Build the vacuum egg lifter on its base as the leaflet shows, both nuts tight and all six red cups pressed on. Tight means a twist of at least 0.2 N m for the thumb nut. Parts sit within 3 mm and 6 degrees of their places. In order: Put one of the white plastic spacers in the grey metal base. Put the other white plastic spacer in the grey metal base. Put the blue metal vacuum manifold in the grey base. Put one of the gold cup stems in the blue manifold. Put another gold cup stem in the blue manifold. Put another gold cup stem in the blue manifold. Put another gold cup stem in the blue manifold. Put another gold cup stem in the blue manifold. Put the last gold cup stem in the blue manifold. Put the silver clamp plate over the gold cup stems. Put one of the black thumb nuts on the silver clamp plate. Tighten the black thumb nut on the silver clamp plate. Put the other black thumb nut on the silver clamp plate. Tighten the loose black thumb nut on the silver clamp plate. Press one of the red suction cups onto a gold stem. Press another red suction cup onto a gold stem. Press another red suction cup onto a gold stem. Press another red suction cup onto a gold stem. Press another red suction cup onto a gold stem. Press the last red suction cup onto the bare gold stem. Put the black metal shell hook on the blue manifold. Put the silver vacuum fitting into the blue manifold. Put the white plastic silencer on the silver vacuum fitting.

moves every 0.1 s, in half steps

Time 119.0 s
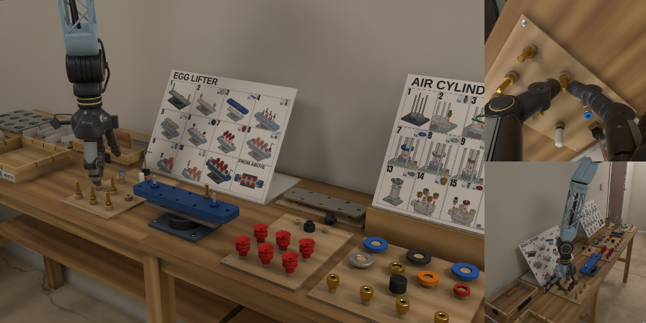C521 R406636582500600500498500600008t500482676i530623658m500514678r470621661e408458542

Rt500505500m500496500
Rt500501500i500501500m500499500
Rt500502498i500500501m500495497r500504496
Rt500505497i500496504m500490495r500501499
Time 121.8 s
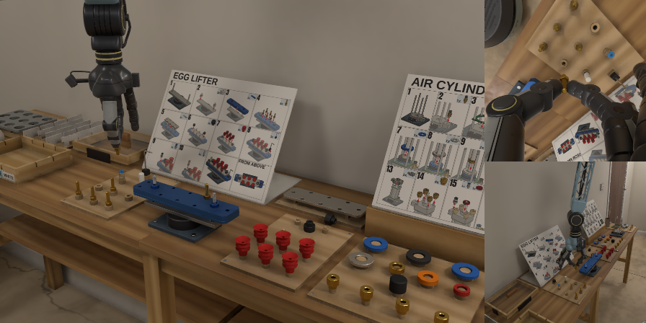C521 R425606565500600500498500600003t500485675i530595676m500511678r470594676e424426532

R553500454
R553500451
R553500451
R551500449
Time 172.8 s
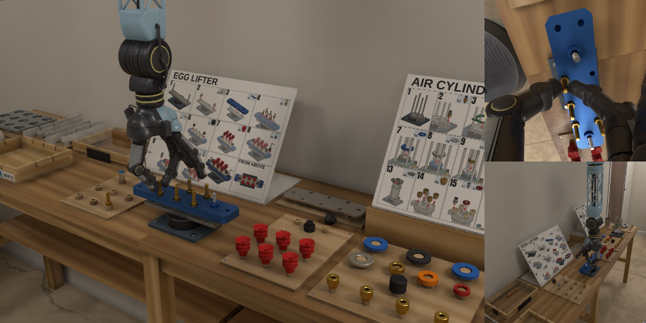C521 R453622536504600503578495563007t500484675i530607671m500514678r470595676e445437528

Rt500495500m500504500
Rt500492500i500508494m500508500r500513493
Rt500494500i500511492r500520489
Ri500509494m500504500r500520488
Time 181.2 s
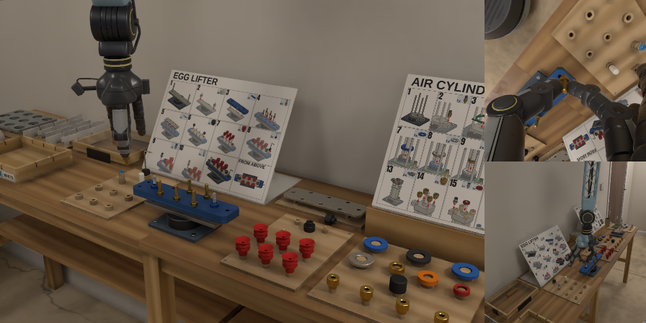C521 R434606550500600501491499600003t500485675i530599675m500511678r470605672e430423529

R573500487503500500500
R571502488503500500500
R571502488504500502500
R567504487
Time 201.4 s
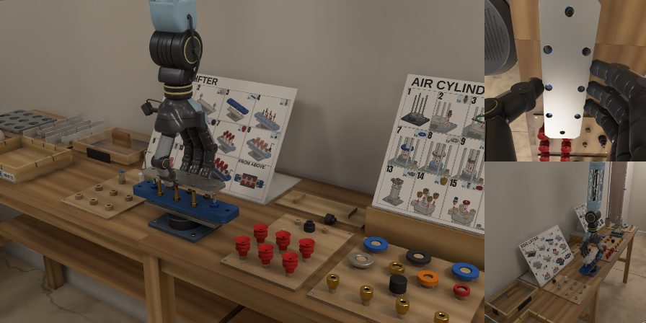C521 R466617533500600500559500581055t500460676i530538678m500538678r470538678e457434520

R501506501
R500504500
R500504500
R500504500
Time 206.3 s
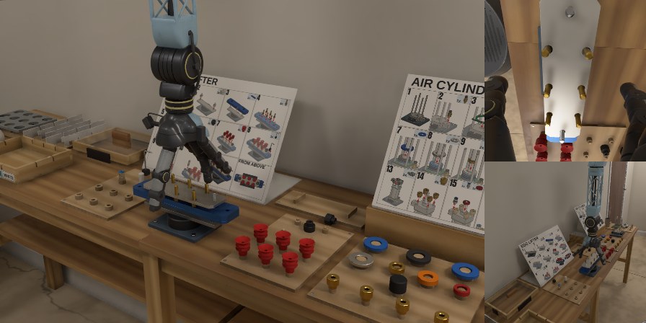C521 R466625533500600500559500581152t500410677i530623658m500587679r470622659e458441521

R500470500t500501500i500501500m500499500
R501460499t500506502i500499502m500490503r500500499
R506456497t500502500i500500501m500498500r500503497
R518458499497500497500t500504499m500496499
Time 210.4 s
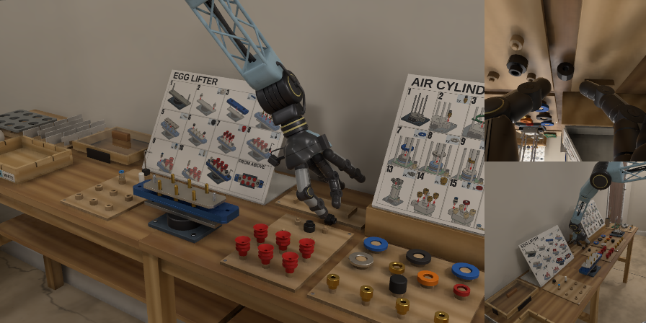C521 R548638535540587470561500579037t500469676i530623659m500529678r470625657e453489526

R500512500
R500510500
R501510501
R501510499
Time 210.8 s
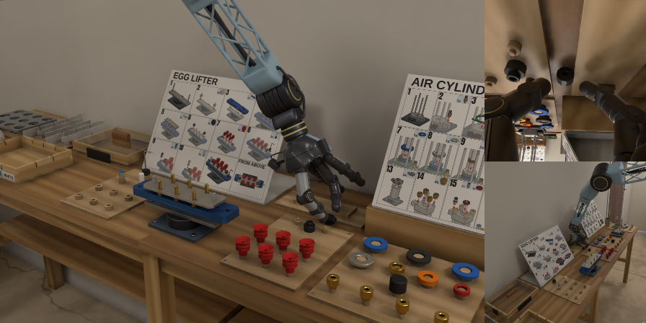C521 R548640535540587470561500579037t500469676i530623659m500529678r470625657e454491525

R500510497
R500508500
hold
R500502500
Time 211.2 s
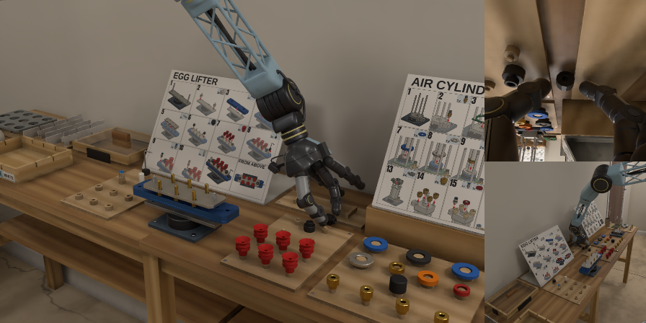C521 R548642535540587470561500579037t500469676i530623659m500529678r470625657e454493524

hold
R500500500
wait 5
Ri500502498m500499500
Rt500503500m500496500
Rt500502500i500501499m500496499r500499501
Rt500506499i500498502m500492498r500493506
Rt500506499i500494505m500491498
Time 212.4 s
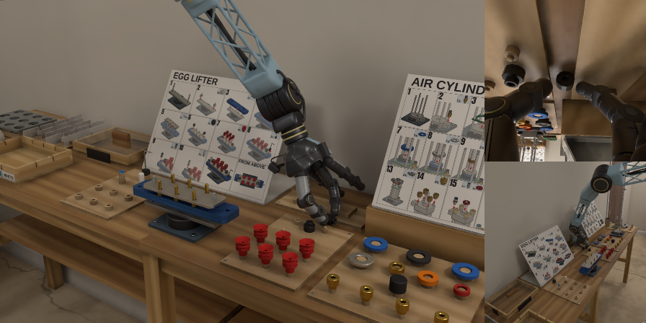C521 R548642535540587470561500579028t500472675i530620661m500523677r470621660e454493524

Rt500506499i500491507m500493498r500492506
Rt500499501i500505495m500503502r500505496
Rt500501501m500502502
Rt500503501m500499502
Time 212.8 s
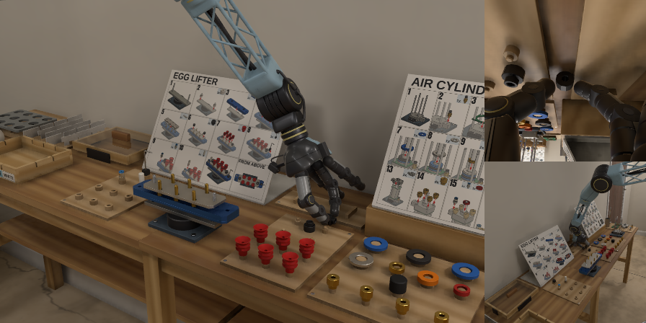C521 R548642535540587470561500579024t500475676i530618663m500522678r470624658e454493524

Ri500508493m500496500
Rt500505500m500496500
Rt500502499m500496499
Rt500504498i500501499m500492497r500497503
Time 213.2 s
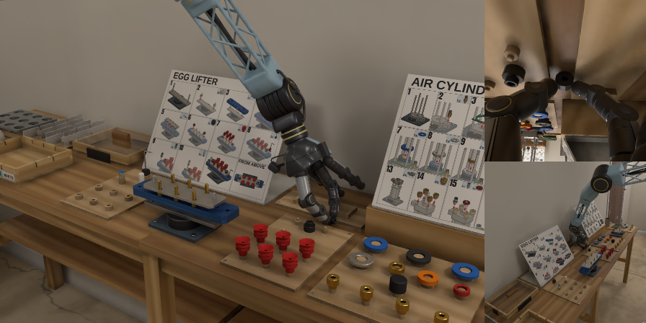C521 R548642535540587470561500579017t500478676i530621660m500518678r470625657e454493524

Ri500497503r500493506
Rt500505499i500495504r500492507
Rt500503499i500495504m500496499r500493506
Rt500502500i500497502m500497500r500496503
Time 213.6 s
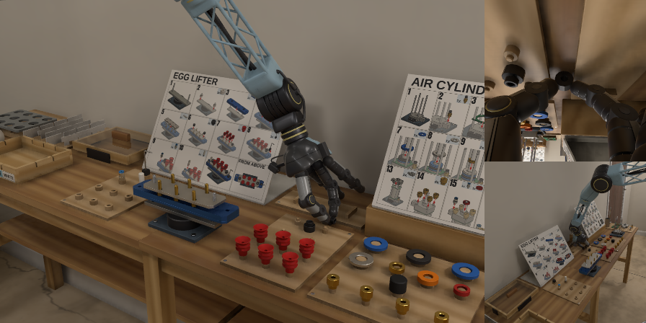C521 R548642535540587470561500579015t500478675i530616665m500517678r470616664e454493524

Rr500499501
R499498499
R499496499i500498501
R500492500t500503499i500497502m500496498
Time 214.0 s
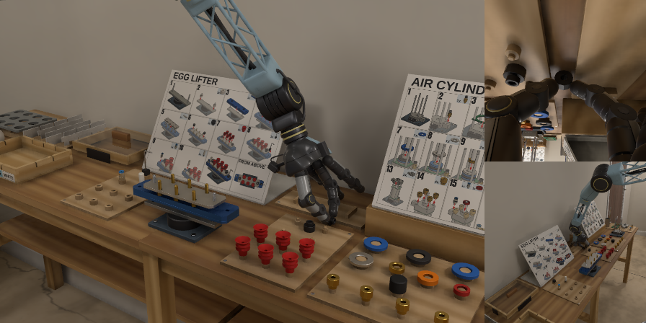C521 R548641535540587470561500579014t500479675i530613666m500516678r470616664e454492525

R503490500i500497502
R501488499m500498499
R500488497t500500501i500513490m500504502r500506495
R499490499m500504502
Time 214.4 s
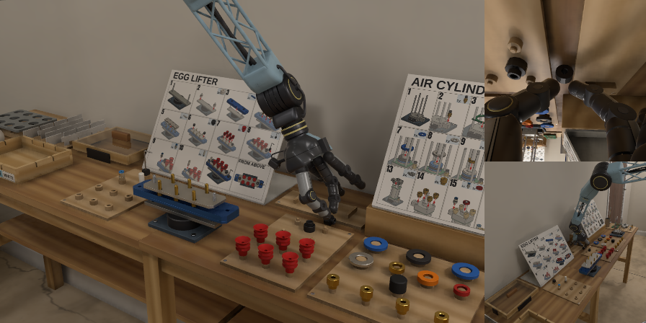C521 R548639534540587470561500579012t500480675i530619662m500516678r470619662e454490525

R500504500m500503501r500506495
Rr500505496
hold
hold
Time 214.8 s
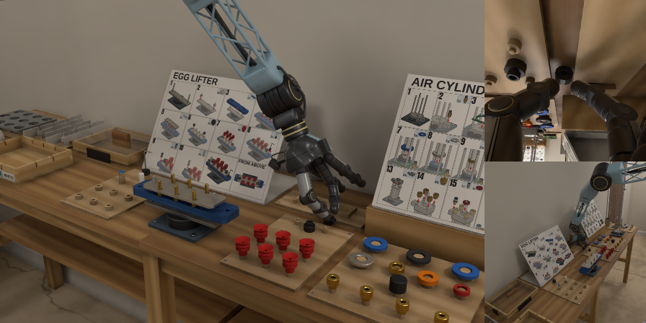C521 R548640535540587470561500579014t500480676i530624657m500517678r470623659e454490525

Rr500502498
R500496500t500498500m500502500
R500490500
R500482500t500497500m500503500r500503497
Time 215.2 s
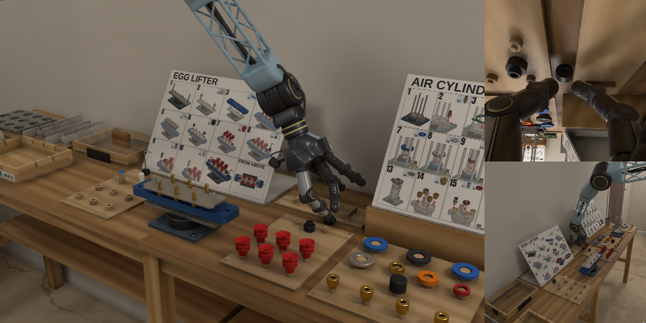C521 R548638534540587470561500579017t500479676i530625657m500519678r470622659e454490525

R500472500t500495500m500506500
R500472500500496503500t500498500m500503500
R499480499500486506500t500495500m500505500
R501486499498476510500
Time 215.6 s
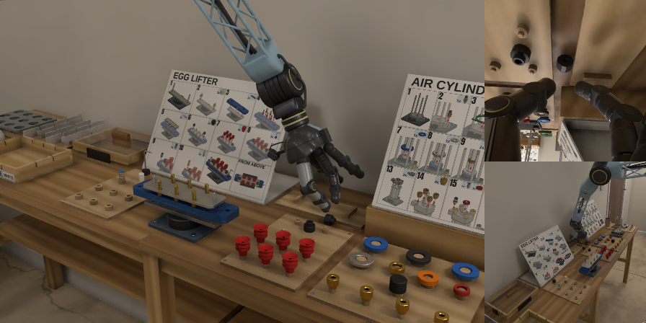C521 R548634535539587472557501582024t500475676i530625657m500523678r470622659e454483526

R501492499498470510500
R503496497500470511500t500498500
R502498496498468513500m500501500
R503498497498468513500
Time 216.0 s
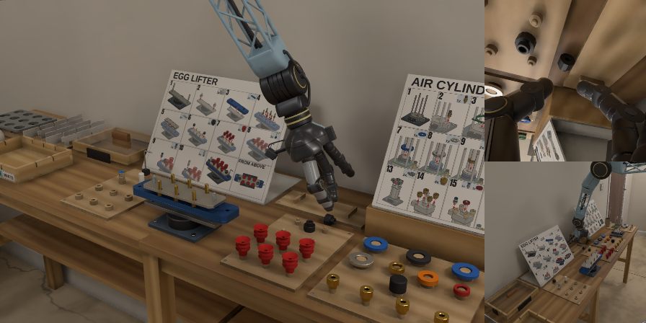C521 R549633534538591480533507594031t500472676i530625657m500526678r470622659e460476523

R501498499498468513500
R501498499498470513500t500499500
R501496499499470514500
R502498496499468514500
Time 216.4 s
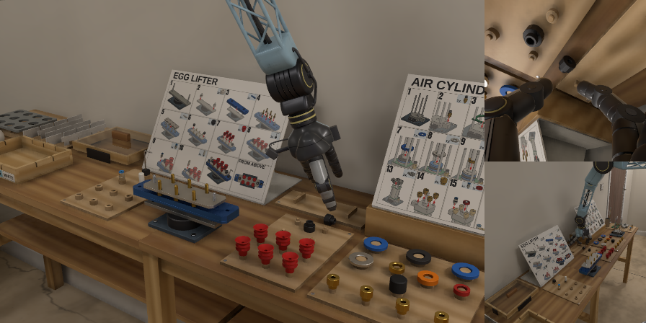C521 R549632534533594487510510599032t500471676i530625657m500526678r470622659e469471517

R504498496500468511500
R503500497500470511500
R501500499499470514500
R503498497500468514500m500501500
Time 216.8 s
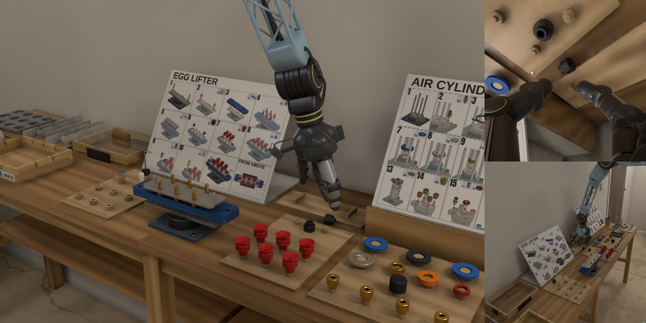C521 R549632534526596493485511598032t500471676i530625657m500526678r470622659e479467508

R504496496498468513500
R503498497498470513500
R501498499500470514500
R502500496500470514500t500499500m500501500
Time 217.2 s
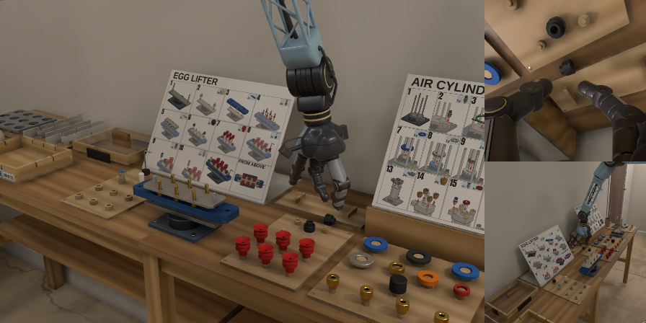C521 R549632534519598497462510592033t500471676i530625657m500527678r470622659e489466497

R503498497501468513500
R501498499501468513500
R501498499498470513500
R503498497498470513500t500499500
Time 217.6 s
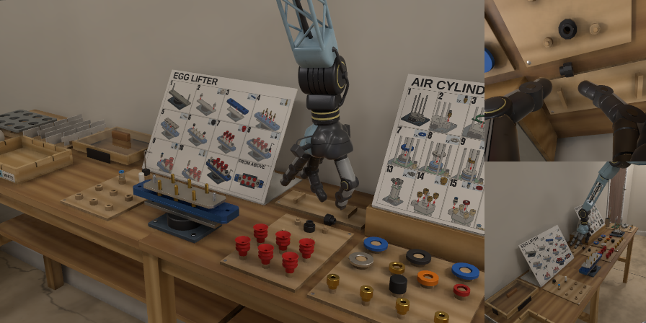C521 R549632533510599499440507580034t500470676i530625657m500528678r470622659e497467487

R504498499501468513500
R504500499501470513500
R503502497500472511500
R501508499498476510500
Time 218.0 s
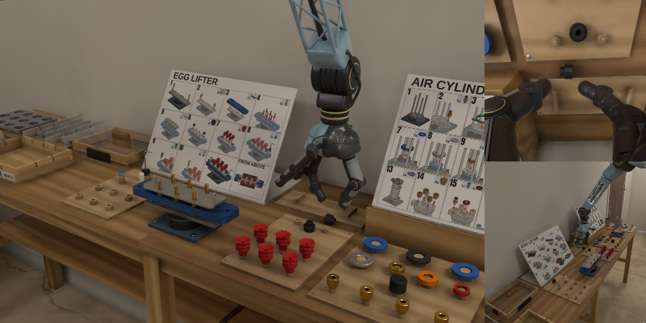C521 R550632533502600500424501565035t500470676i530625657m500528678r470622659e502472478

R500518500500486506500
R500524500
R500520500
R500514500
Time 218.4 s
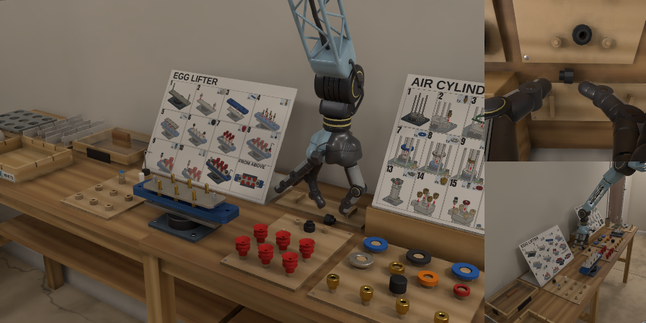C521 R550636533500600500421500562035t500470676i530625657m500528678r470622659e503478476

R500508500500500500500
R500502500
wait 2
R500500500
R499506499
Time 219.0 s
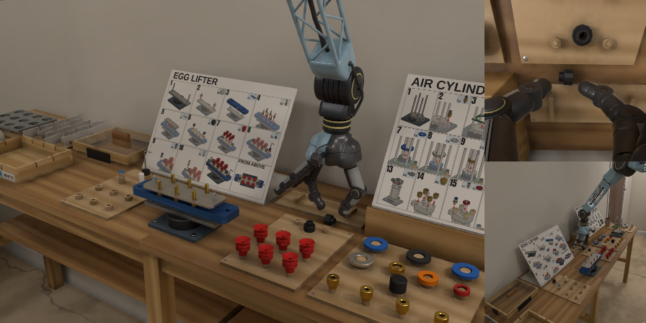C521 R550637533500600500421500562035t500470676i530625657m500528678r470622659e502479476

R497510500
R497512500
R497512500
R499512499
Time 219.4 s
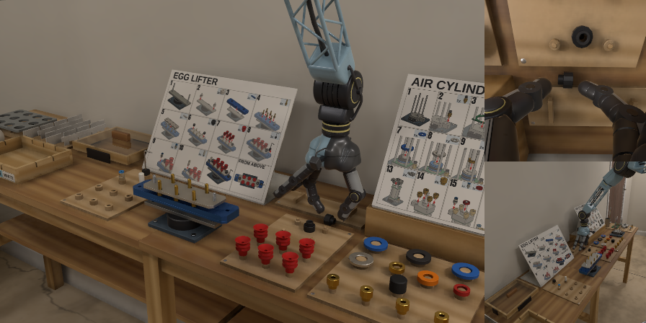C521 R550639533500600500421500562035t500470676i530625657m500528678r470622659e502481476

R500512500
R500510500
R499510501
R499510501
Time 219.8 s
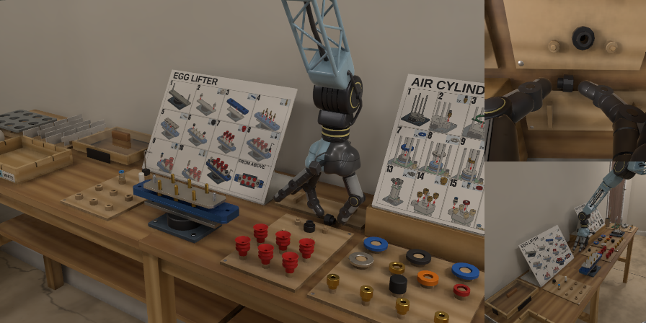C521 R550641533500600500421500562035t500470676i530625657m500528678r470622659e502484476

R499510501
R500506500
R499504499
hold
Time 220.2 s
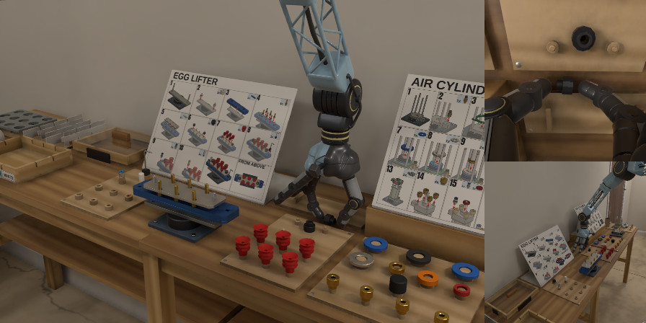C521 R549643533500600500421500562035t500470676i530625657m500528678r470622659e501485476

R500504500
hold
R500504500
hold
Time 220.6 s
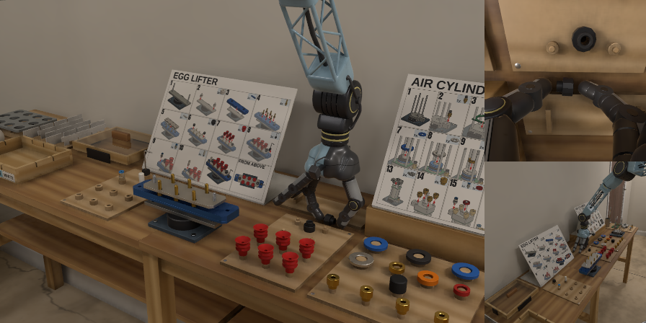C521 R549644533500600500421500562035t500470676i530625657m500528678r470622659e501486476

R500502500
R500502500
hold
R500500500
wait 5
Rt500504500m500497500r500502498
Rt500503499m500496499
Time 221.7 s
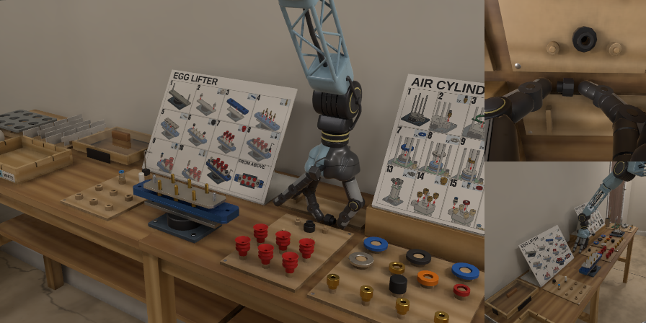C521 R550644533500600500421500562034t500470676i530625657m500527678r470622659e501486477

Rt500506498i500496503m500492497r500499501
Rt500506498i500491507m500491497r500495504
R500498500m500494499r500493506
Ri500492506m500496500r500492506
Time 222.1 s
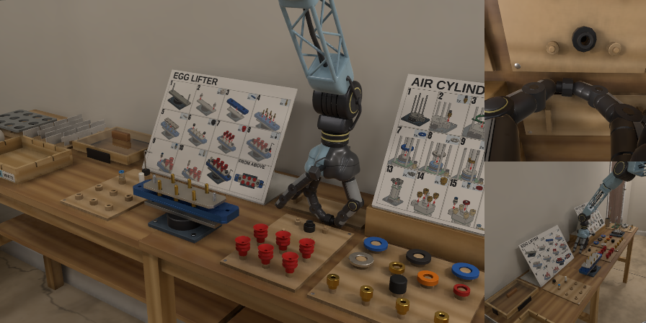C521 R549644533500600500421500562020t500476674i530617663m500519676r470619662e501486476

Rt500503500i500492506m500497500r500492506
Rt500504500i500492505m500496499r500492506
Ri500492505m500496499r500492506
Ri500492505m500495499
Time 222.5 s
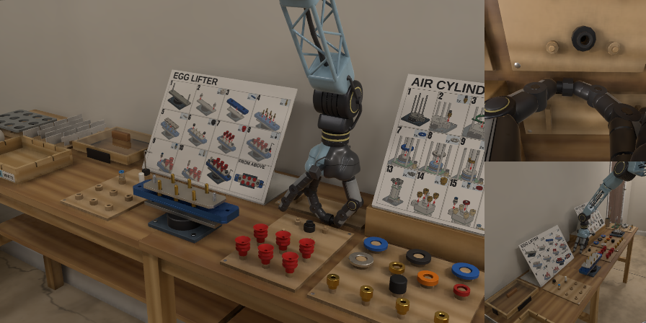C521 R549644533499600501421499561018t500477675i530608670m500519676r470616665e502486476

Rt500504499i500492505m500494499
Ri500492504r500493505
Rt500505499m500494498
Ri500496502
